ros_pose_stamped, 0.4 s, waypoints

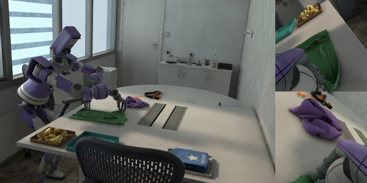R 623 140 18, 2 3 -100, 47 88 3, 1, tips 15 35 125, 22 52 126, 3 52 126, -12 47 122. L 344 47 16, 0 0 -100, -24 97 0, 0, tips 14 -39 126, 22 -51 126, 4 -48 125, -13 -48 122. Base. Camera 1368 -1953 782, -27 93 -26, 95 29 6
right_pose: {position: {x: 0.6229, y: 0.1404, z: 0.0177}, orientation: {x: 0.243, y: 0.970, z: 0.016, w: 0.005}}
right_gripper: {position: 0.0013}
right_thumb: {thumb_x: 0.0147, thumb_y: 0.0354, thumb_z: 0.1252}
right_index: {index_x: 0.0219, index_y: 0.0516, index_z: 0.1259}
right_middle: {middle_x: 0.0035, middle_y: 0.0517, middle_z: 0.1264}
right_ring: {ring_x: -0.0122, ring_y: 0.0474, ring_z: 0.1220}
left_pose: {position: {x: 0.3443, y: 0.0467, z: 0.0160}, orientation: {x: 0.121, y: -0.993, z: 0.002, w: 0.000}}
left_gripper: {position: 0.0000}
left_thumb: {thumb_x: 0.0142, thumb_y: -0.0393, thumb_z: 0.1260}
left_index: {index_x: 0.0220, index_y: -0.0512, index_z: 0.1259}
left_middle: {middle_x: 0.0040, middle_y: -0.0480, middle_z: 0.1249}
left_ring: {ring_x: -0.0125, ring_y: -0.0477, ring_z: 0.1217}
base: {forward: 0.0000, left: 0.0000, turn_left: 0.000}

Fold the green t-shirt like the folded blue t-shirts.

right_pose: {position: {x: 0.6222, y: 0.1360, z: 0.0237}, orientation: {x: 0.243, y: 0.970, z: 0.016, w: 0.005}}
right_gripper: {position: 0.0000}
right_thumb: {thumb_x: 0.0178, thumb_y: 0.0634, thumb_z: 0.1142}
right_index: {index_x: 0.0199, index_y: 0.0356, index_z: 0.1190}
right_middle: {middle_x: 0.0048, middle_y: 0.0432, middle_z: 0.1216}
right_ring: {ring_x: -0.0121, ring_y: 0.0476, ring_z: 0.1219}
left_pose: {position: {x: 0.3449, y: 0.0448, z: 0.0180}, orientation: {x: 0.121, y: -0.993, z: -0.002, w: 0.001}}
left_thumb: {thumb_x: 0.0172, thumb_y: -0.0703, thumb_z: 0.1140}
left_index: {index_x: 0.0190, index_y: -0.0342, index_z: 0.1189}
left_middle: {middle_x: 0.0047, middle_y: -0.0418, middle_z: 0.1222}
left_ring: {ring_x: -0.0124, ring_y: -0.0466, ring_z: 0.1215}
base: {forward: 0.0000, left: 0.0006, turn_left: 0.000}
